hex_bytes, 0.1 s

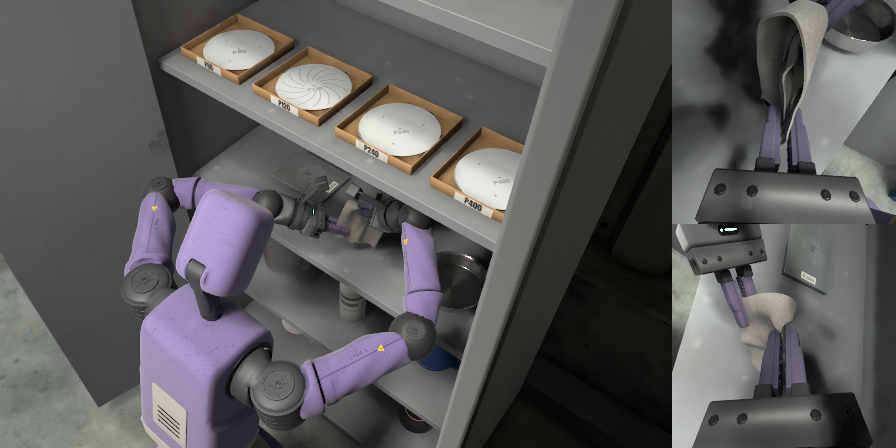R 59 971 897, -48 59 65, 32 -57 75, 3. L 15 1041 906, 90 43 1, 0 0 -100, 6. Camera 1110, 0 75 66, 100 0 0

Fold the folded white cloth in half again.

800800800800800800ECC7D87FA8037FE7E97FDE20
